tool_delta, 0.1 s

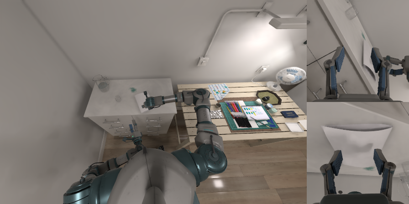R -56 797 462, -18 90 41, -92 0 -39, 64. L -173 804 292, -39 8 92, 49 -82 28, 55. Base. Head -15 58. Camera 1700, 0 85 53, 100 0 0

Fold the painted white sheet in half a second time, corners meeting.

R508500523500500499502 L500500500 B500500500 E501500
